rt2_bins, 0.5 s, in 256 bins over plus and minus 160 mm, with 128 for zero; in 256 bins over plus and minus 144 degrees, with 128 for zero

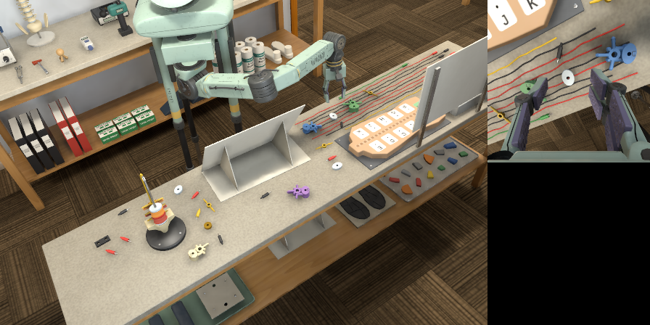R 252 584 905, 10 4 -99, 7 -100 -3, 59. Base. Camera 1714 262 2039, -70 -5 -71, 4 99 -11

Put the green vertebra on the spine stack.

0 86 198 80 125 132 125 132 128 128 128
